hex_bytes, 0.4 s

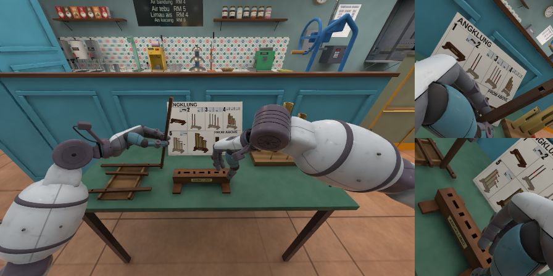R 64 379 364, 0 100 0, -57 1 82, 32, tips 21 32 153, 30 84 154, 6 84 154. L -163 294 429, 97 26 3, 4 -5 -100, 8, tips 21 -43 153, 29 -70 155, 6 -72 154. Base. Head 0 33. Camera 517, 0 55 84, 100 0 0

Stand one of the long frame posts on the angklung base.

800800800800800800BB98008008008008008008008008008A27FEB187F9A8E7DFFFF800800800800800800800800800800800800800800
